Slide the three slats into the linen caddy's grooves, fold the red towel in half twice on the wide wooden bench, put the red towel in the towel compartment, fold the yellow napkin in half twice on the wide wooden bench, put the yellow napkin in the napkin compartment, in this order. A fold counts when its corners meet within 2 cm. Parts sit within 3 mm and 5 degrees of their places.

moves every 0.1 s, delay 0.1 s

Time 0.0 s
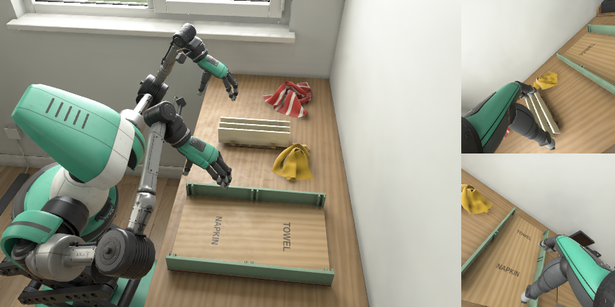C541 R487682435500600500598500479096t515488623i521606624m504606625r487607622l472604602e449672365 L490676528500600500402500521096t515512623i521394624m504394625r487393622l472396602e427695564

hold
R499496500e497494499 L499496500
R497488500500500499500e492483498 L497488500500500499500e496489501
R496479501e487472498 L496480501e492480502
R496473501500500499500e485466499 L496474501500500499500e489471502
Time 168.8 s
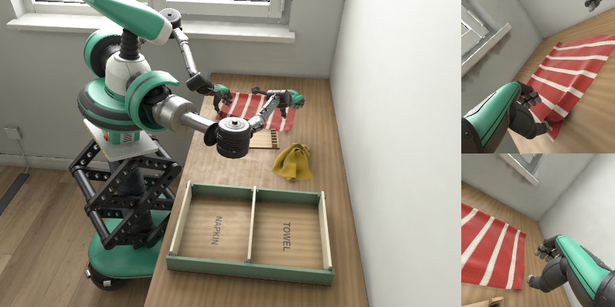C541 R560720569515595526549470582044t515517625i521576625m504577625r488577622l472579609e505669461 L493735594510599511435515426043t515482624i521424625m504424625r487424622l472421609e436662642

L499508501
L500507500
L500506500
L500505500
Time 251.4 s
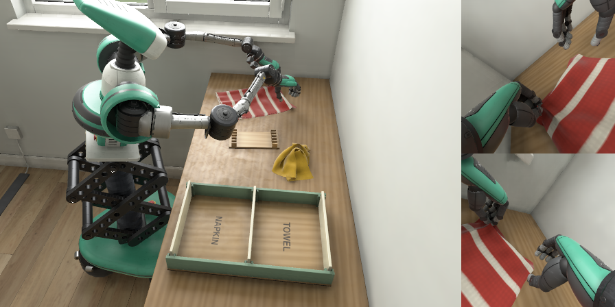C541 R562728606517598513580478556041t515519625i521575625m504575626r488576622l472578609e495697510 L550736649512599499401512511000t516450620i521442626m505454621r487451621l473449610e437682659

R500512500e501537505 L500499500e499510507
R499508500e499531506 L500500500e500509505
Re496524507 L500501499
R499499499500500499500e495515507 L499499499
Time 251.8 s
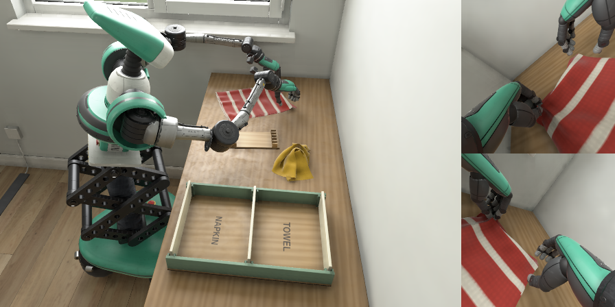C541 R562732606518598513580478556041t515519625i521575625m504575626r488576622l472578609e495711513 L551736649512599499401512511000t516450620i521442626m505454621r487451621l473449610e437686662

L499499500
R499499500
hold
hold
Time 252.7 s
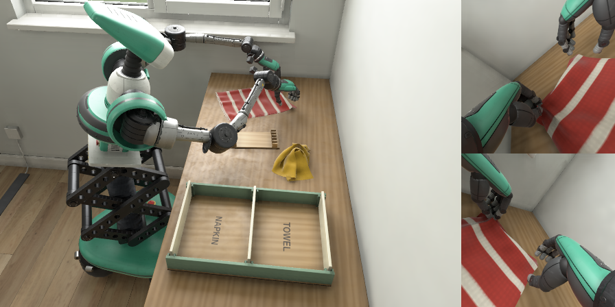C541 R562732606517598512580479556041t515519625i521575625m504575626r488576622l472578609e494712514 L550736649512599499401512511000t516450620i521442626m505454621r487451621l473449610e437686661

R505504503497502503500t500502500i500498500m500498500r500498500l500498500
R507505503497503505500
R507505504497503505500t500502500i500498500m500498500r500497500l500498500
R507506504497503505500t500505499i500498500r500498500
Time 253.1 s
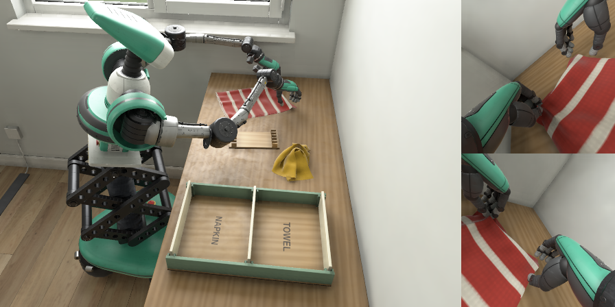C541 R564734607511599507584487553037t515521625i521573625m504573626r488573622l472576609e493708521 L551736649512599499401512511000t516450620i521442626m505454621r487451621l473449610e437686661

R507506504496503505500t500501500m500498500l500498500
R506509503497503505500m500499500e498484516
R504511502498503504500
R503511500
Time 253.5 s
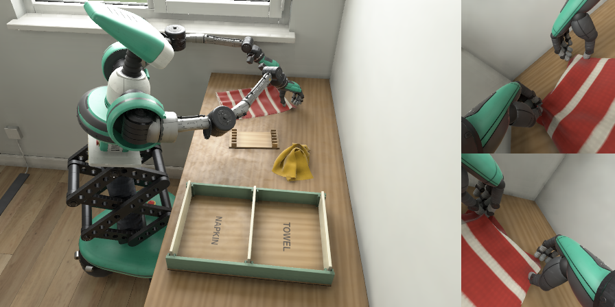C541 R567738608504600502587496550034t515522625i521571625m504571625r488572622l472574609e492702528 L550736649512599499401512511000t516450620i521442626m505454621r487451621l473449610e437686662

R501509501499501501500e498496504
R500508500
R500507500
hold
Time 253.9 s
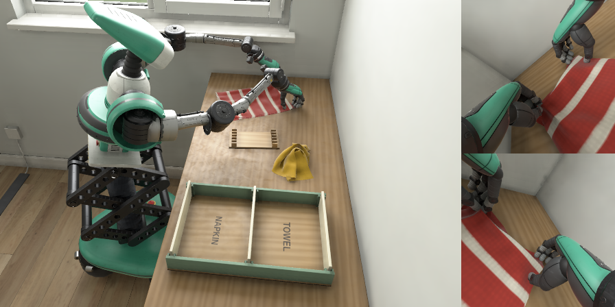C541 R567740608503600501587497549033t515523624i521571625m504571625r488572622l472574609e491700530 L550736649512599499401512511000t516450620i521442626m505454621r487451621l473449610e437686662

Rt500499500
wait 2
R501506499
hold
Rt501501500i500498500m500498500r500498500l500498500
Rt501506499i500496499m500498499r500494500l500494500e501499497
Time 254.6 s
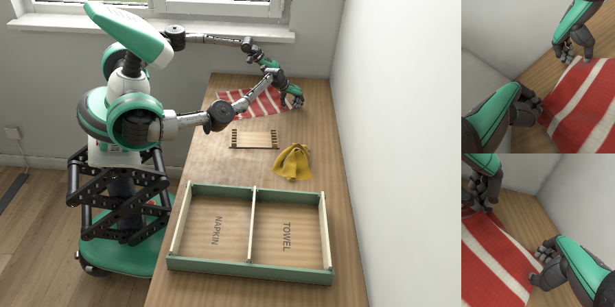C541 R567740608502600501587497549034t515523624i521571625m504571625r488572622l472574609e491700530 L550736649512599499401512511000t516450620i521442626m505454621r487451621l473449610e437686662

R500506499t502516496i500492498m500495498
Rt503528491i500486496m500493497r500495500
R500505499t504534486i500483495m500490497l501498500e503501495
Rt503527488i499485495m500491498r500497500l501497500
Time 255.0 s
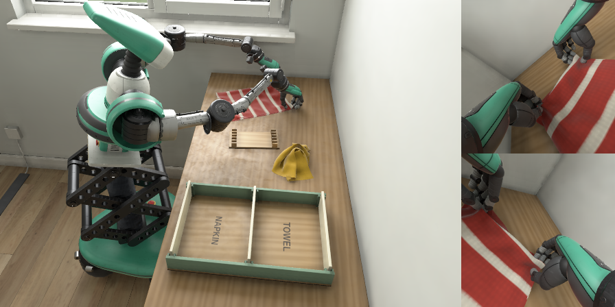C541 R567741608503600501587497549007t517541619i521561623m504565623r488566622l472568609e492699529 L550736649512599499401512511000t516450620i521442626m505454621r487451621l473449610e437686662

R498502499t502518492i499486496m500492499r500496500l500496500
Rr500496500l500496500e502498496
R498503499t502518491i500483495m501492498r500496500l500496500
R498503498t502518491r500496500l500496500
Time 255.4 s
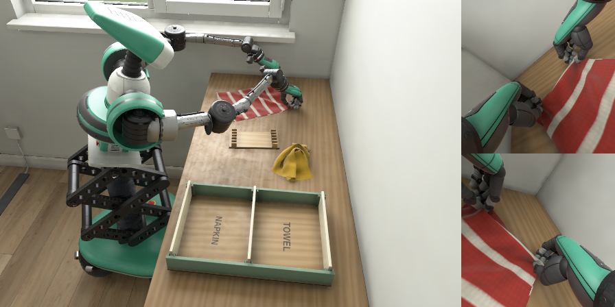C541 R566741608503600502587496549000t517546619i521561624m504561624r488561622l472563609e493699527 L550736649512599499401512511000t516450620i521442626m505454621r487451621l473449610e437686662

Rt502519490m501491497r500496500l500496500
R498504499i499482494m500491497r500497500l500497500
R497504499t502521489i498481493m500490497r500498500l500498500
R497504498t502523487i498480492m500490496r500498500l500498500
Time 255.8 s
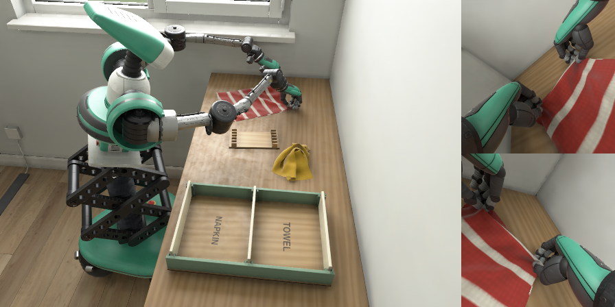C541 R566741608503600502587496549000t518545619i521561624m504560624r488557622l472559609e493699526 L550736649512599499401512511000t516450620i521442626m505454621r487451621l473449610e437686662

R498504498t502524487i499479492m500490496
Rt503525487
R499504498t503525486i501478491m501490496r500499500l500499500
Ri499477491m501489496r500498500l500498500
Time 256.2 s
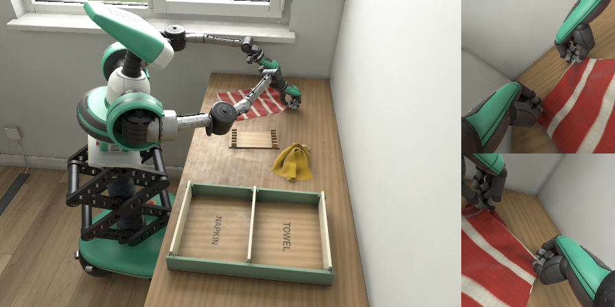C541 R565740607503600502587496549000t519547620i521562625m504559625r488556622l472558609e494699525 L550736649512599499401512511000t516450620i521442626m505454621r487451621l473449610e437686662

Rt502525485i498476490m501488495
hold
Rt502525485
hold
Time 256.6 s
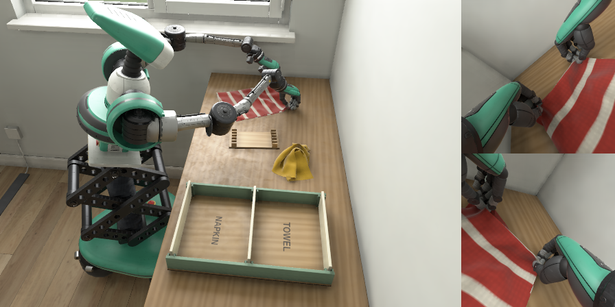C541 R565741608503600502587496549000t518547620i516561625m504557624r488554622l472556609e494700525 L550736649512599499401512511000t516450620i521442626m505454621r487451621l473449610e437686662

R500503498
Rr500499500 L500500500
R500501498500500500500 L499499500500500499500
R499498498500500499500l500499500 L499497500
R498495498501500498500 L498496500
R498492499502500497500t502526485i504476490 L498495500500500499500
